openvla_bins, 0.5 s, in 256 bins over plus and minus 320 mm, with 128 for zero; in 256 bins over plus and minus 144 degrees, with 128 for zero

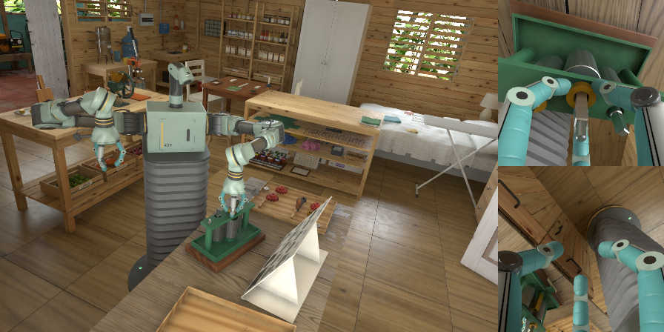R -522 -9 1237, -10 90 43, 0 -43 90, 46, tips 0 -31 147, 27 16 147, -27 15 146. L -66 175 1313, -10 90 43, 4 44 -90, 28, tips 0 22 146, 19 -10 146, -19 -11 146. Base. Camera 910, 10 -90 -43

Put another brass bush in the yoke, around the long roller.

128 128 128 128 128 128 82 128 128 128 128 128 128 128 128 128 128 128 128 128 128 128 75 128 132 128 132 125 128 124 125 128 128 128 128
